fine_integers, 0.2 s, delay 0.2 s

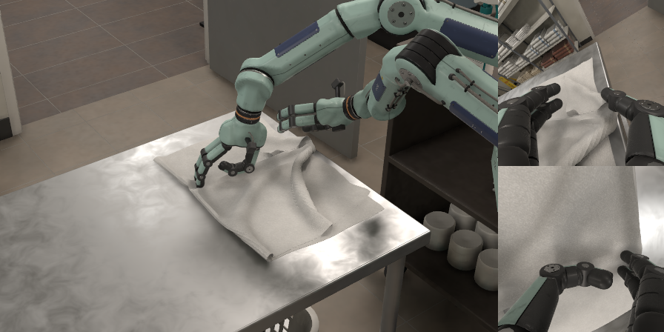R 803 -154 2, 21 8 -98, 91 34 22, 30, tips 0 27 130, 15 79 178, -15 80 178. L 666 -324 70, 76 -35 -55, -62 -62 -48, 70, tips 0 47 177, 15 -45 178, -15 -46 178. Camera 483 1478 1191, 14 -81 -57, -99 -17 0
80342,-15354,217,17157,24630,2771,2977,0,2738,12976,1517,7948,17751,-1517,7983,17767,66579,-32391,6980,-23397,13291,-14541,7016,0,4717,17653,1517,-4544,17793,-1517,-4552,17793

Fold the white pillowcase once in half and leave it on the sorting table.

80248,-15308,718,17203,24723,2606,2864,0,2753,13010,1517,7831,17794,-1517,7817,17796,65257,-31919,7889,-23549,13414,-14142,7066,0,4691,17621,1517,-4555,17775,-1517,-4653,17787
